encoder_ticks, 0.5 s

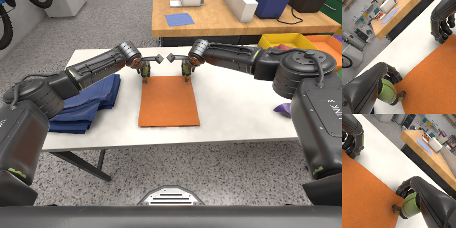R joints 88 16 -106 62 66 -48 53, 665 -74 19, 0 0 -100, 99 13 0, 30, tips 15 24 124, 21 69 125, 4 69 125, -12 68 121, -27 70 109. L joints 74 25 -81 70 50 -60 47, 655 121 19, 0 0 -100, -100 8 0, 30, tips 14 -24 124, 21 -69 125, 4 -69 125, -12 -68 122, -28 -70 110. Torso joints 350. Base. Head 0 55. Camera 95 0 508, 57 0 -82, 0 -100 0
3049,2235,843,2759,2802,1503,2652,30,15,24,124,21,69,125,4,69,125,-12,68,121,-27,70,109,2895,2329,1132,2842,2611,1362,2584,30,14,-24,124,21,-69,125,4,-69,125,-12,-68,122,-28,-70,110,350,0,0,2048,2047,2675

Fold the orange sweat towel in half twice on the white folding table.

3048,2247,838,2787,2783,1500,2676,1,16,40,121,21,60,123,4,65,124,-12,63,121,-27,65,109,2888,2341,1131,2868,2601,1357,2599,11,15,-36,124,21,-58,126,4,-60,125,-12,-59,122,-28,-60,110,350,0,0,2048,2047,2675
